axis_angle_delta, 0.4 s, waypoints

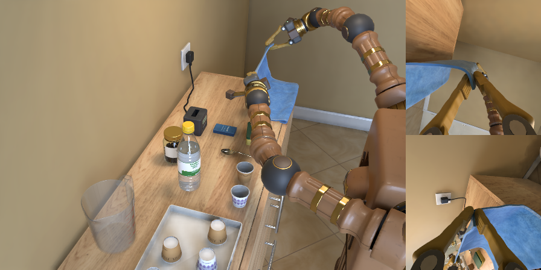R 504 -672 153, 79 26 -55, -57 0 -82, 2. L 502 -368 160, 25 -95 -16, 50 -1 87, 2. Camera 297 794 789, 25 -76 -60, -95 -32 0

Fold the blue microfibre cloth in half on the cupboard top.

right position: -1.2 0.0 1.5; rotation: 0.10 1.00 0.00 1.4; gripper: 0.4
left position: -1.1 0.1 1.4; rotation: -0.26 0.86 -0.44 1.4; gripper: 0.1
